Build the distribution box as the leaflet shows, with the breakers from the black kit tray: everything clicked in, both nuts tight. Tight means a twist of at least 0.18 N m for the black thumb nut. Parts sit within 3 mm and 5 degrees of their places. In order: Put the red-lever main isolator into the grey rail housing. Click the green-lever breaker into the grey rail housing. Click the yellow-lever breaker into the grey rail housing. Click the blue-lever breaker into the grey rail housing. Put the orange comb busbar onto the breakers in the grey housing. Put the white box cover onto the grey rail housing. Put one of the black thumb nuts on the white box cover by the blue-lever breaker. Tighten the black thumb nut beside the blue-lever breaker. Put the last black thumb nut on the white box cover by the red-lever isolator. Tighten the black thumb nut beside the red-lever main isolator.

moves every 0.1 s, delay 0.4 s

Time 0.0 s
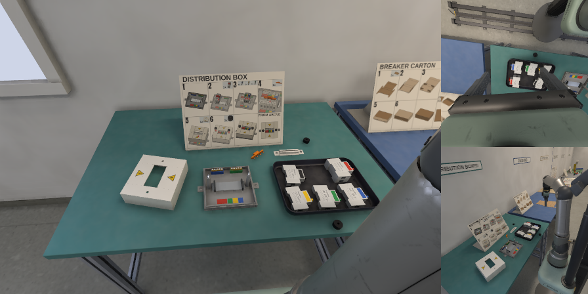C544 R620578327506600497404504471110e546526272

hold
R500503500
R500509500e500509500
R500516500e500518500
R500523500e500522500
R500526500e500521500
R500524500e500520500
R500520500e500520500
R500519500e500520500
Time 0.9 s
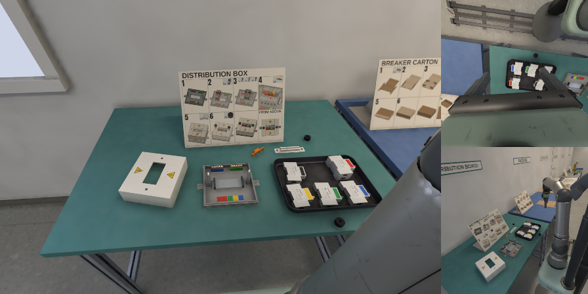C544 R620578327506600497404504471110e546525272

R500518500e500520500
R500512500e500519500
hold
hold
hold
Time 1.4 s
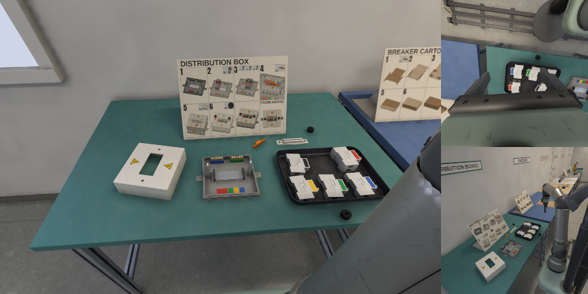C544 R620580327506600497404505471110e546525272

hold
R500501500
B500498500
B500490500
B500477500
B500462500
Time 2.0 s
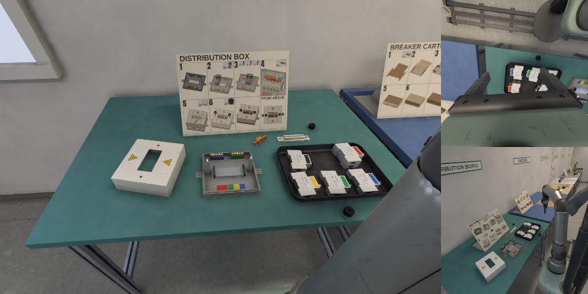C544 R620578327506600497404505471110e546526272

B500451500
B500444501
B500442501
B500443500
B500448500
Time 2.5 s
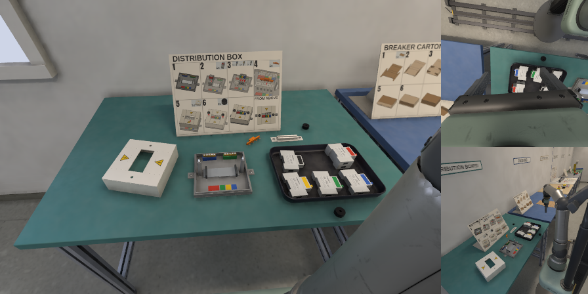C544 R620578327506600497404505471110e547526272

B500457500
B500470500
B500485500
hold
hold
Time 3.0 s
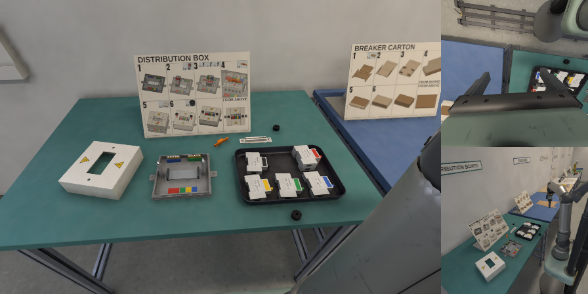C544 R620578327506600497404504471110e546526272

hold
hold
hold
R495506506500505502500
R489512512500510505494
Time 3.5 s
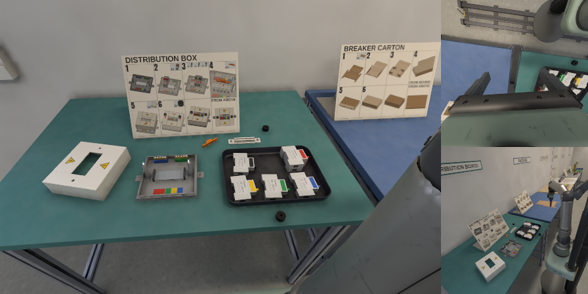C544 R620578327506600497404504471110e546526272

R486514515499513507500
R486514514499515508491
R486515515499515508500
R485514515498516508497
R485514515497516508500
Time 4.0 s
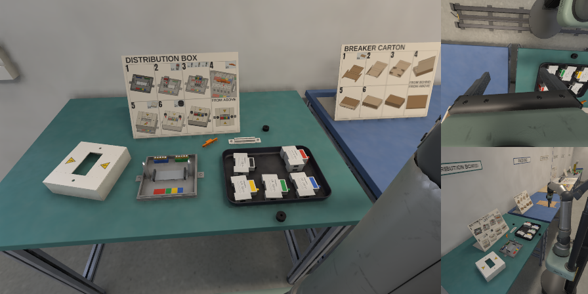C544 R617581329502600497402501478110e547527273

R486514516497516508496
R486514515497516508500
R486514515496515508497
R486514515496515508500
R486514515495515508497
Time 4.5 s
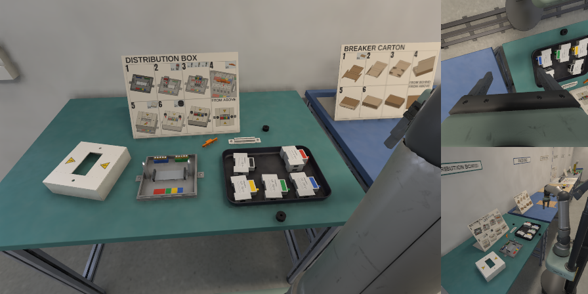C544 R608589338484599494402485511094e550528280

R485514514495515508500
R485515516494515508496
R486514515493515508500
R487514515493515508497
R486513515493514508500
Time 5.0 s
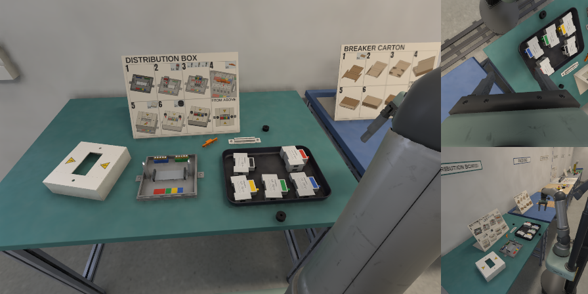C544 R601597347468594493413473541088e554531289

R486513515493514507496
R486514515492514507500
R486514514491513508497
R486513515490513508500
R486513515490513507497
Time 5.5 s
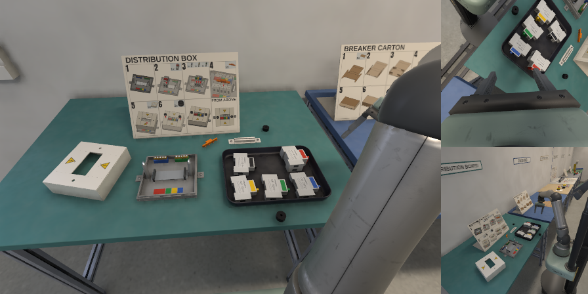C544 R593604354453588492431469565081e557534297

R486513515490513507500
R486513516490513508496
R486513516490512508500
R486513515489511507497
R486513515488511507500
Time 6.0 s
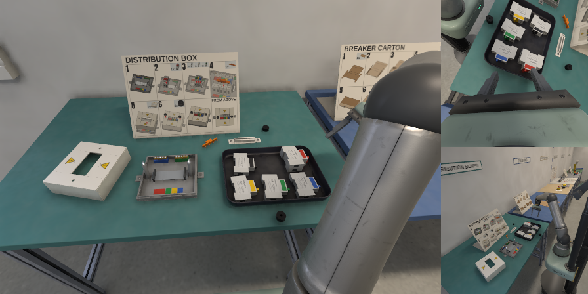C544 R585612363438578491457476587071e559540306

R487513515488511507500
R488512514491509506500
R490511512493507505500
R494507507
R498502502499501501497
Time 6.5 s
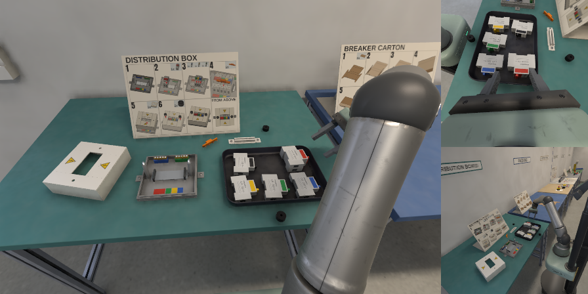C544 R577619372426567490480492598064e562546316

R499499500500500500497
R500500500
hold
hold
R498507499
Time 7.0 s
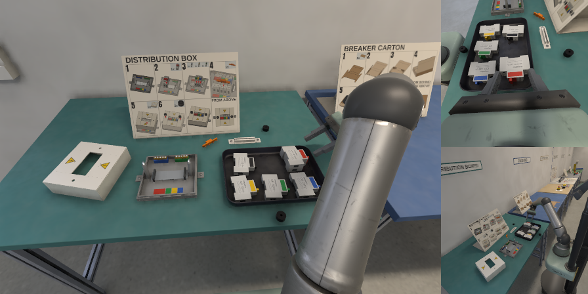C544 R573623376422561491489500599061e563551321

R496514499500500500497
R495516500
R495514500
R496513499
R496512499
R497511500
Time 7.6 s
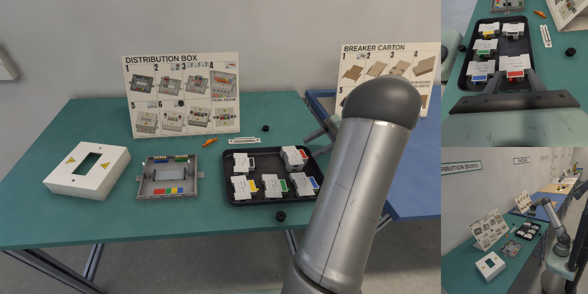C544 R573626376422561491488500599058e563551321

R497510500
R498506499
R499502500
hold
R500500500500500500477
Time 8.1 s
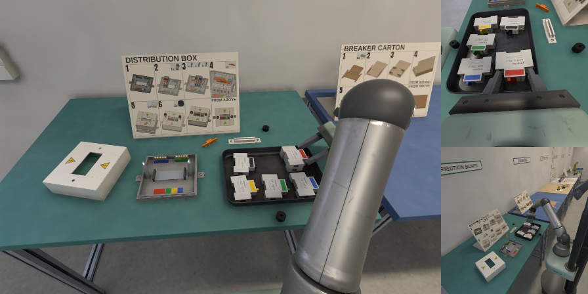C544 R570633376422561491488500599058e563553323

hold
hold
hold
hold
hold
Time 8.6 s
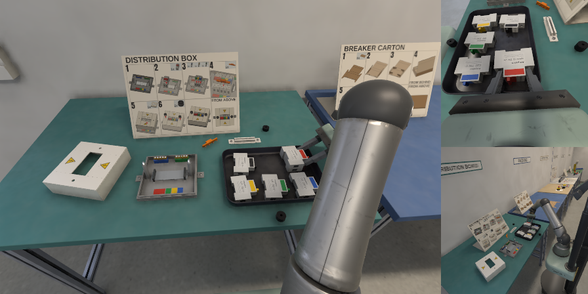C544 R570635375422561491488500599044e563553324

R499489500
R496477499500501499500
R484471497501500494500
R471471496501500489500
R461475494501500485500
R457481493501500484500
R454486494501500484500
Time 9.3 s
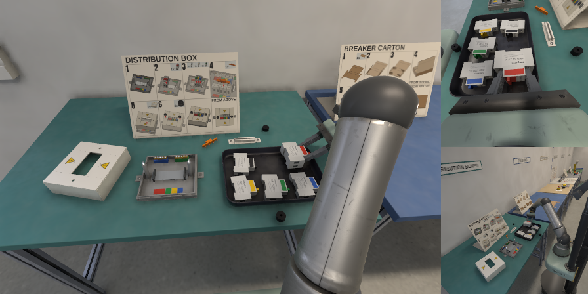C544 R569630375422562491489500599044e561550321

R454488494501500484500
R453489493501500483500
R453490493501500483500
R454491493502500484500
R454490493502500484500
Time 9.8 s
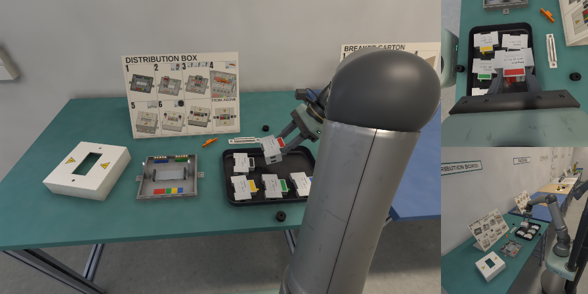C544 R545618372445583493489501599044e543535303

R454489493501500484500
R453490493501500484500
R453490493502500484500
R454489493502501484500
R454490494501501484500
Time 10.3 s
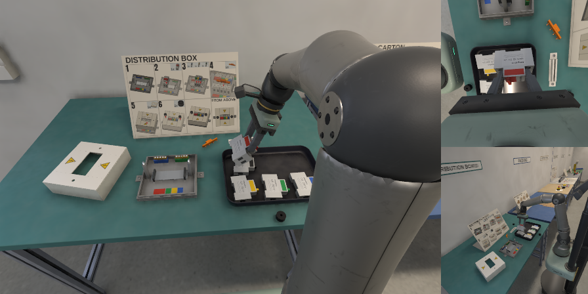C544 R520613368474597496490501599044e534528285

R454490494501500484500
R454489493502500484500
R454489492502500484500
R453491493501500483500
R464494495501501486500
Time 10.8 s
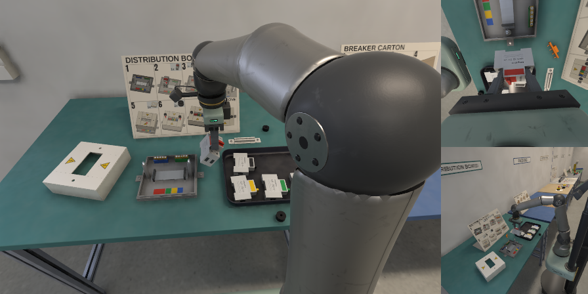C544 R494607364506600499491502600044e526528283

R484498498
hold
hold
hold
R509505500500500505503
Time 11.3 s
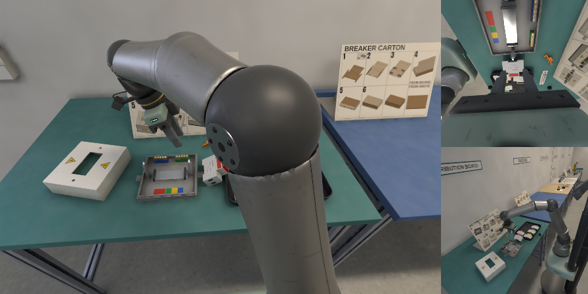C544 R472602360533594502492501600035e511533290

R518509500500501511508
R524510500500501515500
R523512500499501518506
R524512499499501519500
R525511500500501519505
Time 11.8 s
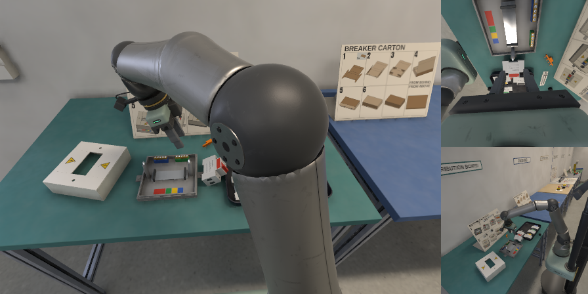C544 R475604361528596502492500600043e511533290

R524511500500501519500
R523511500499501519505
R524511500499501519500
R524510500499501518503
R522509499499501515500
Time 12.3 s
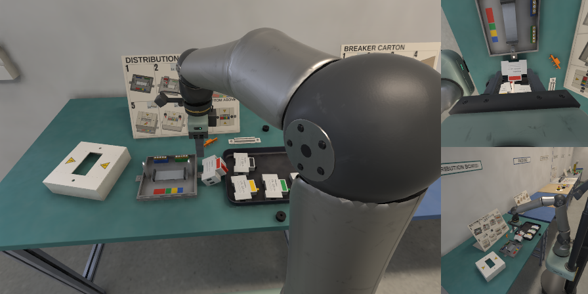C544 R486610361498600501494499600054e525528281

R518508500499500511500
R511504500499500506500
hold
hold
hold
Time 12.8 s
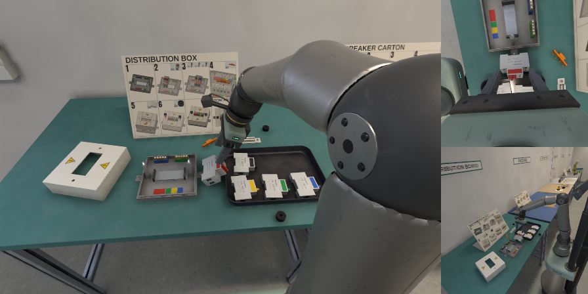C544 R500616360463593499496499600062e532527278

R499508500500500500497
R498516500
R498518501500500499500
R498516500
R497515500
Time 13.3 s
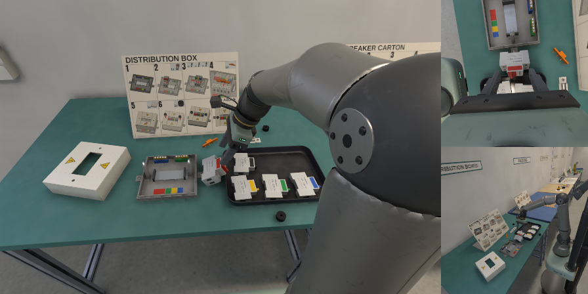C544 R502617360460592499496500600062e533527279

R498514500
R498512500
R498510500
R499507500
hold
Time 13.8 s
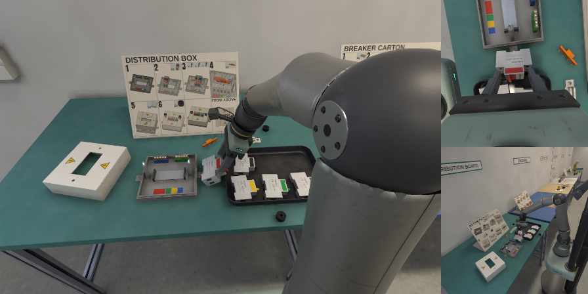C544 R501626361461592498496500600059e532528283

hold
R500500500500500500476
hold
hold
hold
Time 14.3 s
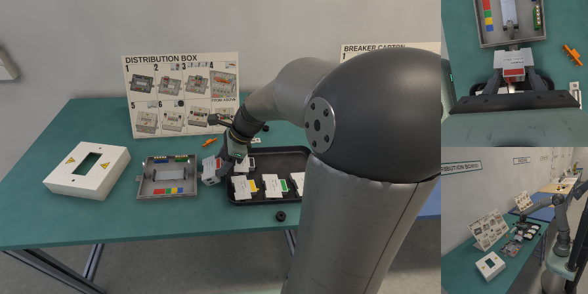C544 R500630361461592498496500600059e531528285

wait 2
R500490500
R500478500500500499500
R499468499501500494500
R497464500501500489500
R491464500501499486500
R485468500501499484500
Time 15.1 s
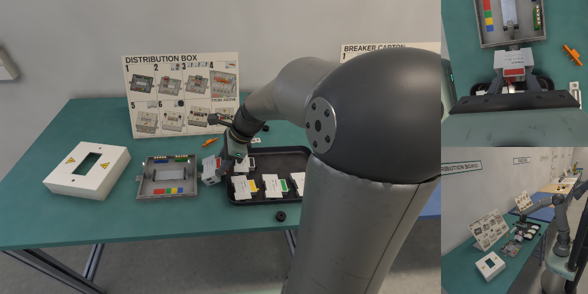C544 R500628361461592498496500600044e531528284

R477474499501500483500
R471480498501500483500
R467487498501499483500
R466492498501499483500
R465496498501499483500
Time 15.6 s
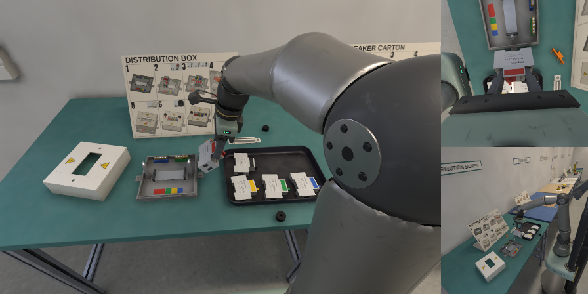C544 R497610360481598500495499600044e531527277

R465499499501499484500
R465500498501499484500
R465501498501500483500
R465503498501500483500
R466508498501499483500
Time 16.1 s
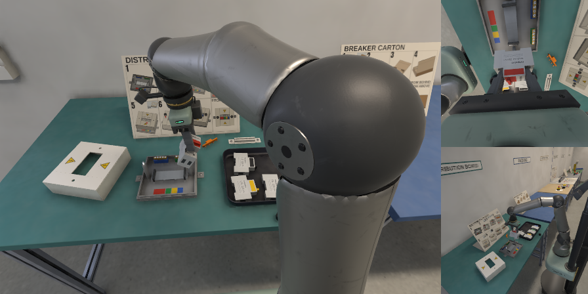C544 R479603359514599502494499600044e520529284

R471515498501499483500
R477521499501499484500
R488522500500500488500
R496519499500500492500
R500511500
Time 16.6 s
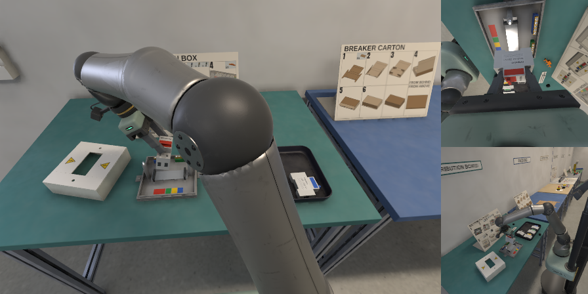C544 R460605358545589504493499600044e499539295

hold
hold
hold
R499506500
R499513500
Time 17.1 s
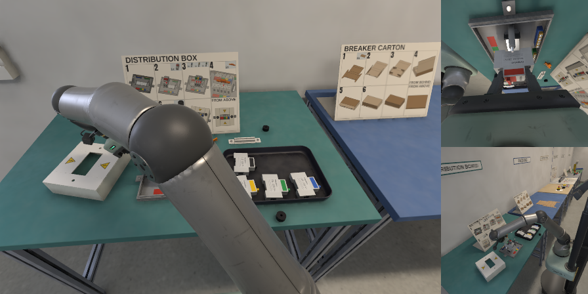C544 R453615358562579505492500600044e486549300

R498515500
R499513499
R498511500
R498508500
R498506500
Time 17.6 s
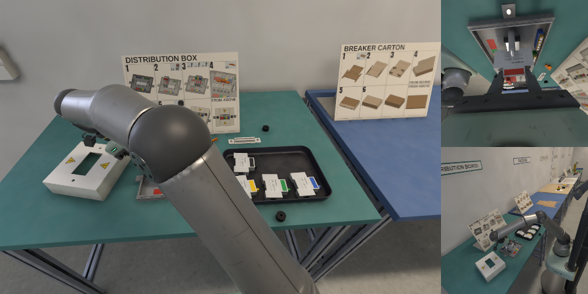C544 R453617358561579505492500600044e486550300

R499505500
R500503500
R500501500
hold
hold
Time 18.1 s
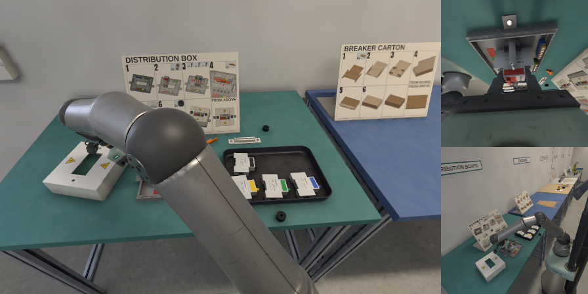C544 R452624358561579505492500600044e484551301

R500503500
R500506500
R500508500
R500511500
R500512500
R500510500
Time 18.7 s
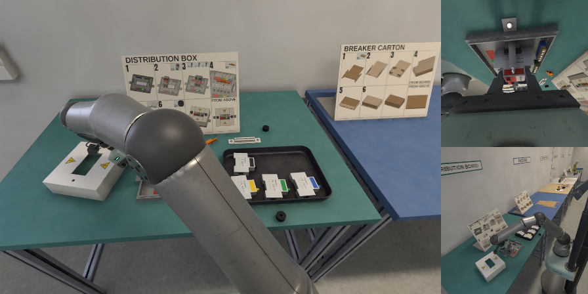C544 R452625358562579505492500600044e484552301

R500506500
R500502500500500500511
R500501500
hold
hold
R500499500
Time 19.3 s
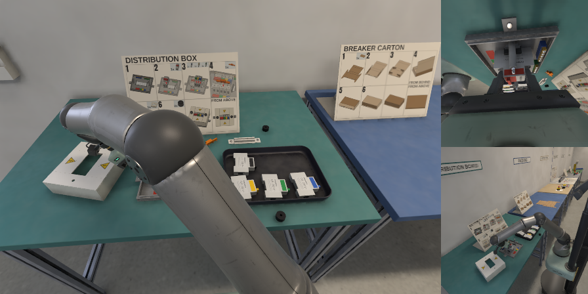C544 R452625358562578505492500600044e483552301

R500496500
R500491500
R500484500
R500479500
R500485500
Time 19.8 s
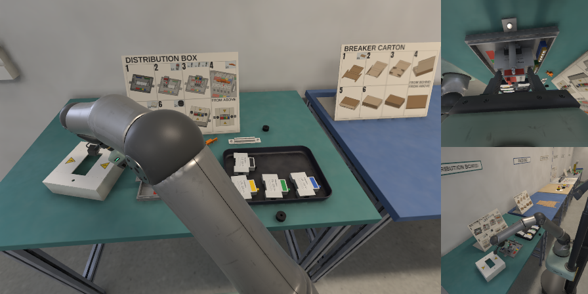C544 R452625358562578505492500600055e483552301

hold
R500500500
hold
R501499500500500501500
R504492499500500503500
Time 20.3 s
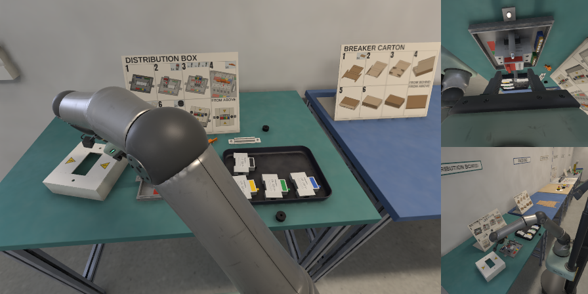C544 R452618358562579505492499600055e485550300

R511484499500501507500
R526487497500501512500
R540496496499500515500
R547503494499500517500
R548507494500501518500
R548507494500501518500
